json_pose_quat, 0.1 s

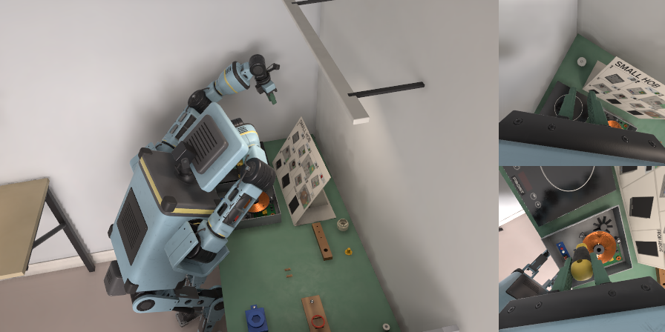R 395 89 215, 1 0 -100, 89 -45 1, 31. L 663 270 352, 29 -1 -96, 0 -100 1, 22. Base. Camera -68 -1159 1454, 28 67 -68, 89 -44 -8
{"right": {"position": [0.395, 0.089, 0.215], "rotation": [0.001, 0.853, 0.522, 0.005], "gripper": 0.031}, "left": {"position": [0.663, 0.270, 0.352], "rotation": [0.007, 0.989, 0.001, 0.149], "gripper": 0.022}, "base": [0.000, 0.000, 0.000]}

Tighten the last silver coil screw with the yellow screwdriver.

{"right": {"position": [0.393, 0.089, 0.213], "rotation": [0.006, 0.950, 0.313, 0.003], "gripper": 0.022}, "left": {"position": [0.663, 0.270, 0.353]}}
